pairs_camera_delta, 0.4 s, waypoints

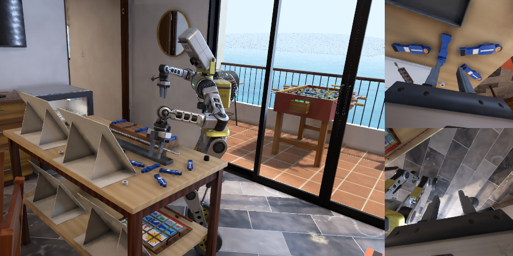R -224 -244 2256, -5 96 29, -61 -26 75, 46. L -180 129 1395, -22 97 4, 80 21 -56, 39. Base. Camera 610, 5 -96 -29

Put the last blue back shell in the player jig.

R: position x=-1 y=+1 z=-1 rotation rx=+0.1 ry=+0.0 rz=+0.0 | L: position x=+2 y=+0 z=-1 rotation rx=+0.0 ry=+0.0 rz=+0.1 | base forward=+1 left=+0 turn_left=-1.8
